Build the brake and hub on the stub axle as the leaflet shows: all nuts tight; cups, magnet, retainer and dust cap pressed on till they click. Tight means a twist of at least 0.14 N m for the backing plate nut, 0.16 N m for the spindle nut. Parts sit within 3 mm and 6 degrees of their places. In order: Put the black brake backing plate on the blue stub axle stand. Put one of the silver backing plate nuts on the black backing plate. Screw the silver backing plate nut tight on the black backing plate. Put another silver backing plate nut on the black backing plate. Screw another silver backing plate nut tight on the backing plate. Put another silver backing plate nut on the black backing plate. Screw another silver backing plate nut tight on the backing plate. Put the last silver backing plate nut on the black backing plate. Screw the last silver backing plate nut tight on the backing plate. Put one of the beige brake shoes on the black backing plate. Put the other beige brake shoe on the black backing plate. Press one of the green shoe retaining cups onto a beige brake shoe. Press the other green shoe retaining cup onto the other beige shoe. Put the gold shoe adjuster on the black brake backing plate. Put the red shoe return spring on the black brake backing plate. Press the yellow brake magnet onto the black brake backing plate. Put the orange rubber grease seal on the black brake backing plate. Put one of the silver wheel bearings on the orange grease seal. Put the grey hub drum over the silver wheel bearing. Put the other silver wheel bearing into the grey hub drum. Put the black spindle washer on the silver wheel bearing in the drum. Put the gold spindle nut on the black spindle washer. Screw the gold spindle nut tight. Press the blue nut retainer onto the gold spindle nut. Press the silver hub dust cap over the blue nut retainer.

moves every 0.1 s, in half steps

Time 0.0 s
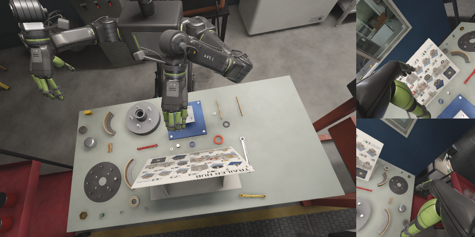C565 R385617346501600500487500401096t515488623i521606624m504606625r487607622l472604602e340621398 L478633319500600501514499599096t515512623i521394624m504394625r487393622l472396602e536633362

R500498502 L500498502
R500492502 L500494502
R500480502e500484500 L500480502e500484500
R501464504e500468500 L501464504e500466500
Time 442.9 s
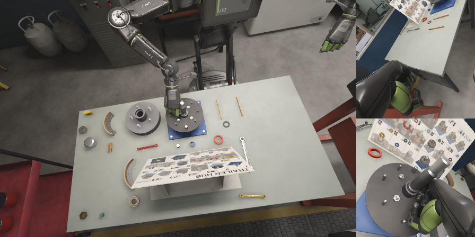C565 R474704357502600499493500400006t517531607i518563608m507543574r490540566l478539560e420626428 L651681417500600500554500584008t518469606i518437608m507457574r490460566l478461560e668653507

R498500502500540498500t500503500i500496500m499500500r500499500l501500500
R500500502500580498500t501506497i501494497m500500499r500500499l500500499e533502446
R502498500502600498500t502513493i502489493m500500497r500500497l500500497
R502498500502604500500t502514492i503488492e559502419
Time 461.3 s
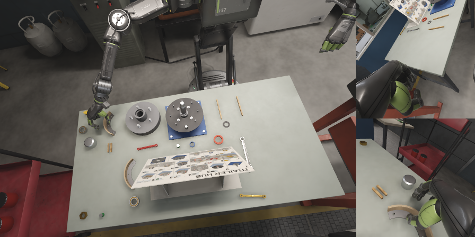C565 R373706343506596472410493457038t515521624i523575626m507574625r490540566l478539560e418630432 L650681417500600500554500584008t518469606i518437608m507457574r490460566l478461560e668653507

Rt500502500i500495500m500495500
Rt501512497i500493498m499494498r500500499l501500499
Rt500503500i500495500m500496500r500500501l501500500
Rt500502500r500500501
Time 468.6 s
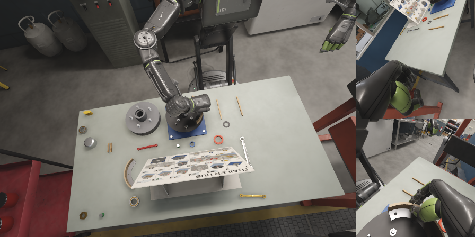C565 R503691358500595530596492526000t515540623i524552626m506553625r490543556l478542551e449631399 L651681417500600500554500584008t518469606i518437608m507457574r490460566l478461560e668653508

hold
hold
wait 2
R496498501
hold
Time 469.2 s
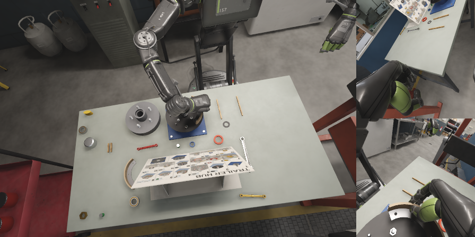C565 R503691358500595530596492526000t515540623i524552626m506553625r490543556l478542551e449631399 L651681417500600500554500584008t518469606i518437608m507457574r490460566l478461560e668653507

hold
R498496502
hold
R496496503
R491498507498496500500
R487500506496494500500
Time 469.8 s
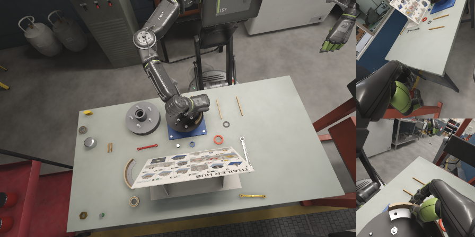C565 R502691358499596529596492527000t515540623i524552626m506553625r490543556l478542551e448631399 L651681417500600500554500584008t518469606i518437608m507457574r490460566l478461560e668653507

R491504505
R498506504
R498508502
R496510501t512546467i491470482
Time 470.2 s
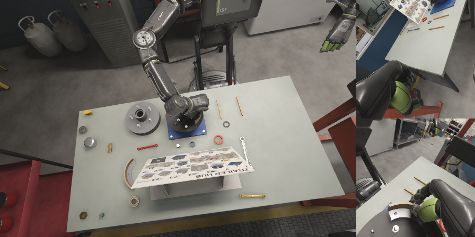C565 R501692358499596528596493528000t515540623i524552626m506554625r490543556l478542551e448632399 L651681417500600500554500584008t518469606i518437608m507457574r490460566l478461560e668653508

hold
hold
hold
R498500504
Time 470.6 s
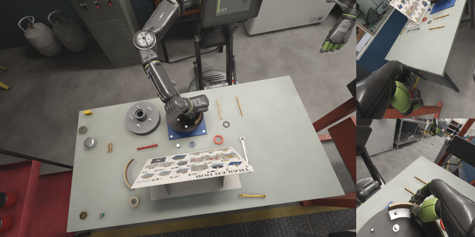C565 R501693358499596528596492528000t515540623i524552626m506554625r490543556l478542551e448633399 L651681417500600500554500584008t518469606i518437608m507457574r490460566l478461560e668653508

R498504504
R498510504
R498512502
R496512501
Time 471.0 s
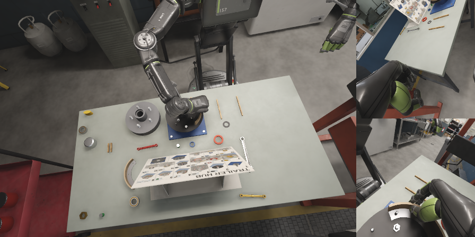C565 R501695358499596528596492528000t515540623i524552626m506553625r490543556l478542551e448634399 L651681417500600500554500584008t518469606i518437608m507457574r490460566l478461560e668653508

R496510501
R498506504
R498504504
hold
hold
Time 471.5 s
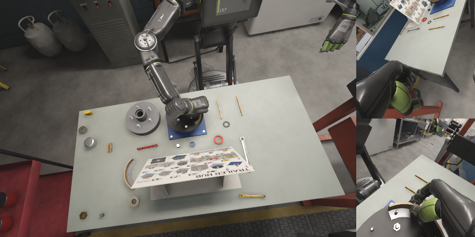C565 R501696358499596528596492528000t516540623i524552626m506553625r490543556l478542551e449634399 L651681417500600500554500584008t518469606i518437608m507457574r490460566l478461560e668653507

R496500503t506527488i495484493m499487493
R496498503t499500500i500499500m500499500
R498496502t501498500i501502500m500502500
R498492504t501496500i504503500m500504500
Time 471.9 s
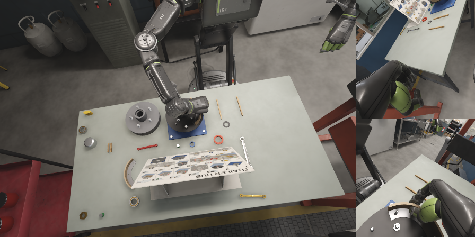C565 R501696358499596529596493528003t515537624i523555626m506556625r490543556l478542551e449634399 L651681417500600500554500584008t518469606i518437608m507457574r490460566l478461560e668653507

R498478504t501492500i501511499m500509500r500499502l500499501
R498464502t500491500i501510499m500508500r500498504l501498505
R498460502t499495500i500506499m500504500r500499503l500499503e498476498
R500460502t499499500i500501500m500501500r500499506l501498505
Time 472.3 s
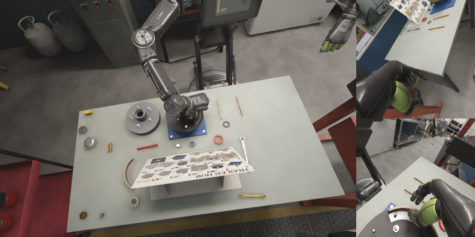C565 R501689358499596528596493528019t515529624i524564625m506563625r490541560l478541554e447631400 L651681417500600500554500584008t518469606i518437608m507457574r490460566l478461560e668653507

R500448500i500499500l500500503
R500434500r500499505
R498412502r500500502l500500502
R498396502r500500502e500456500
